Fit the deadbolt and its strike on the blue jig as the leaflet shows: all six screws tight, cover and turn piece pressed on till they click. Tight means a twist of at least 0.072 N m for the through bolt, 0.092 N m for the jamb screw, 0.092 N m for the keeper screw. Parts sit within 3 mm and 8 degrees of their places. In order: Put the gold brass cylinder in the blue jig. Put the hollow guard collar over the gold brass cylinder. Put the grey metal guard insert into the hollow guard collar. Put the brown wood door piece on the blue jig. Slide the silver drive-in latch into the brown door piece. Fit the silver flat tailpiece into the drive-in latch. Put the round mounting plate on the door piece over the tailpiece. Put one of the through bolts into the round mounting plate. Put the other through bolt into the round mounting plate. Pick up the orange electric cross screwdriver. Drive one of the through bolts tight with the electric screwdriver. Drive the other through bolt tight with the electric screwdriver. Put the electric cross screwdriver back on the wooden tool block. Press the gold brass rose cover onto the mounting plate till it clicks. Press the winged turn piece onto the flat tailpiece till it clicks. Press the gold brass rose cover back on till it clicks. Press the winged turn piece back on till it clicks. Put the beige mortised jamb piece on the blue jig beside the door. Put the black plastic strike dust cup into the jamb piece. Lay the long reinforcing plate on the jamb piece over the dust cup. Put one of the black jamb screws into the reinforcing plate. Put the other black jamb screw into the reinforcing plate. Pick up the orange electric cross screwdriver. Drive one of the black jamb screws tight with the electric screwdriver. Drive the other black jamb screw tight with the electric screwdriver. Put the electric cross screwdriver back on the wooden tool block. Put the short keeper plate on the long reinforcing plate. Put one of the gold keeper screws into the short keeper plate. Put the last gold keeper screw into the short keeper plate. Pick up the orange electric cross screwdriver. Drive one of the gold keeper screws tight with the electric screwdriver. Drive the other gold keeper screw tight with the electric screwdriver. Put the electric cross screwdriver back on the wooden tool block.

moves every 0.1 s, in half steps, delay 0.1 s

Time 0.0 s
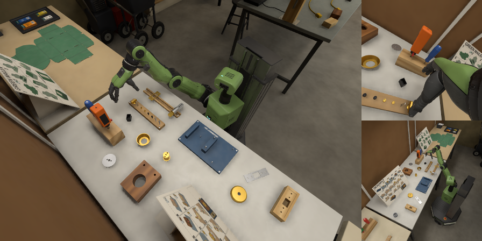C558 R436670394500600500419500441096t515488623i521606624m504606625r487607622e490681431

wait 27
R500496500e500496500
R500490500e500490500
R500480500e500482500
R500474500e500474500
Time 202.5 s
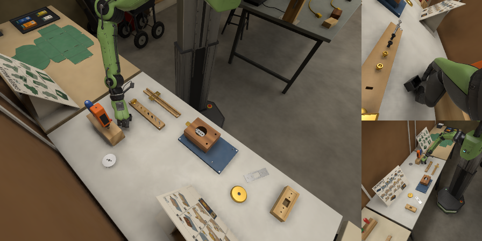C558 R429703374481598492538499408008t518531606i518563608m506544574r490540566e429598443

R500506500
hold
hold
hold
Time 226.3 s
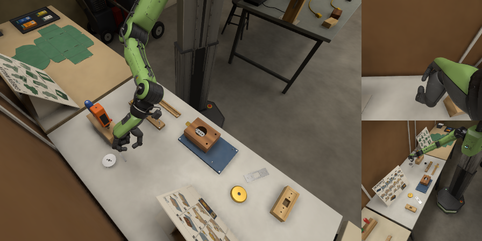C558 R454658316504594466408490462007t518531607i518563608m506544571r490541566e456609414

R462576512523480514500m500500502
R461578517523480512500m500500502
R460580519521478512500m500500502
R462578518520478510500
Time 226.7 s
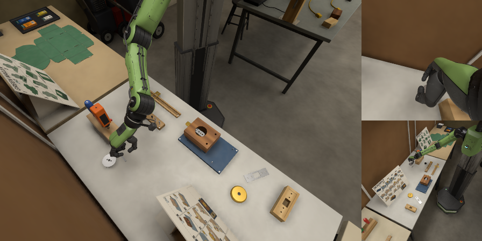C558 R446675319499598482416490447007t518531607i518563608m506544574r490541566e460611413

R466574517518480509500
R469564516514482506500
R472554517510486505500
R481538514508490504500
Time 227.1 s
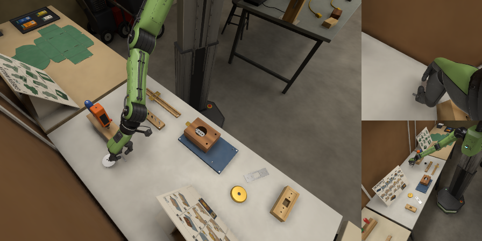C558 R439689323496600493424492435007t518531607i518563608m506543574r490541566e464612411

R488524510505492503500
R494510502
R496504501
hold
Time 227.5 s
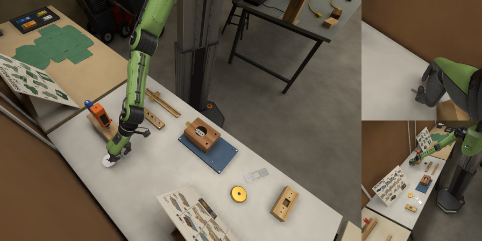C558 R438693324495600495427493432007t518531607i518563608m506543574r490541566e465613410

hold
hold
R500510500e498512501
R500526500e498530501
R502542499e500542500
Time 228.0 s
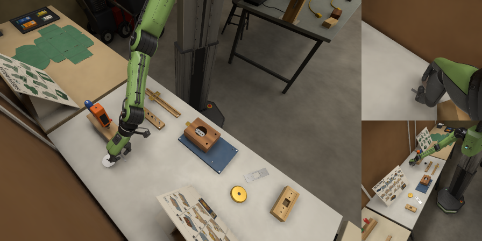C558 R438695325495600495427493432007t518531607i518563608m506543574r490541566e465615410

R502546499e502544499
R502540499e498542501
R500524500
hold
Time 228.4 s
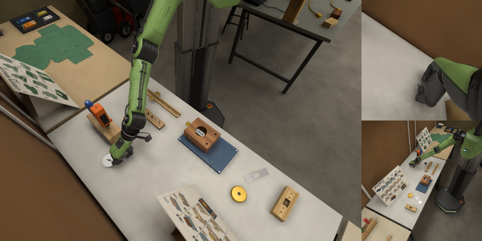C558 R438703324495600495427493433007t518531607i518563608m506543574r490541566e465623410

hold
hold
hold
hold
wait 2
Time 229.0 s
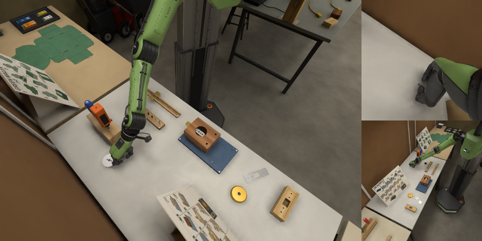C558 R438703324495600495427493432007t518531607i518563608m506543574r490541566e465623409

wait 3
R501502502
R501506502
R501508502
R500506500500500500500
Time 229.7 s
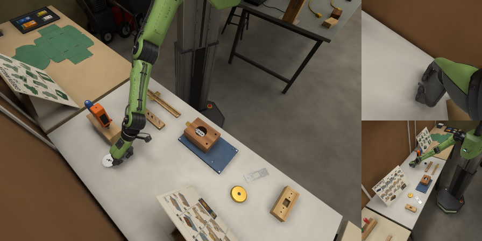C558 R438704325496600495427494432007t518531607i518563608m506543574r490541566e466623409

R498506501
R498506501
hold
hold
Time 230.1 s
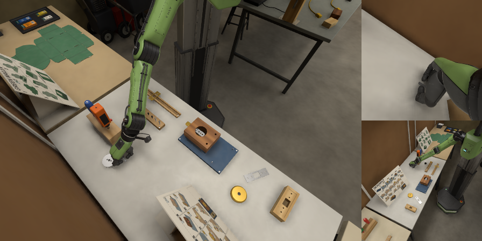C558 R437705325496600495427494432007t517531606i518563608m506543574r490541566e466623408

Rt500499500
hold
hold
hold
Rt500499501
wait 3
R501504502t501498502
hold
hold
Rt500504501i500495500
hold
Ri500495500
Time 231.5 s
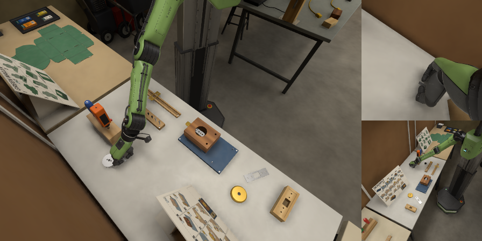C558 R438705325496600495427494432002t517534606i518559608m506543574r490541566e466623408

Ri501495500
Rt501501500i501495500
Rt500502500i500495500
Ri500496500
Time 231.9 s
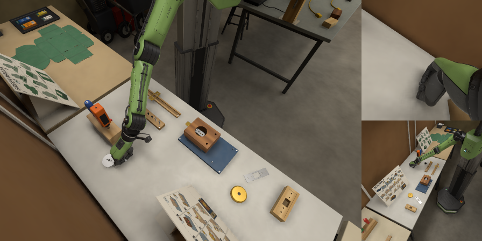C558 R438705325496600495427494432000t517536606i519554608m506543574r490541566e466623408

Rt500499500i500499500
R498502501t501502498i501497498m500500497r500500498
R498496501r500500497
R499488503t501504499i501496499m500500497
R501482502499500503500m500500497r500500497
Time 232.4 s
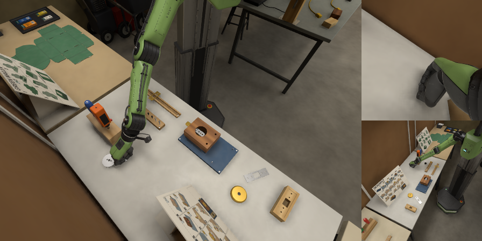C558 R438705325496600495427494432000t518535605i519553608m506544572r490541564e466623408

R503480501499500503500i500496498m500500497r500500497
R504482501t500505498m500500497
R510482499501500504500m500500497r500500497
R520482502503498503500
